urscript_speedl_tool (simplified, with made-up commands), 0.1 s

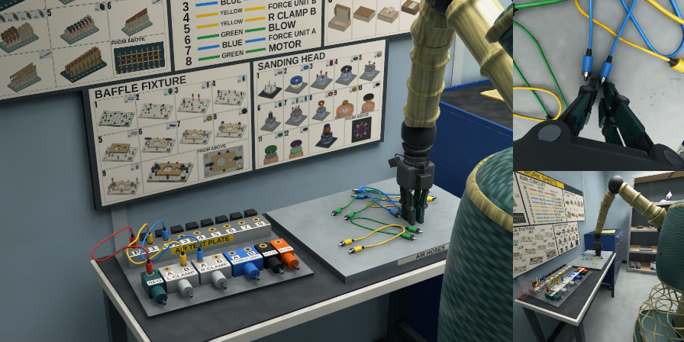R 386 891 1704, 0 100 0, 94 0 35, 12. Base. Camera 931, -1 41 91, 100 2 0

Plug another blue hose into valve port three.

speedl(in_tool([0.003, 0.008, 0.000, 0.00, 0.03, 0.00]), a=5)
rq_move(240)
set_base([0.000, 0.000, 0.00])
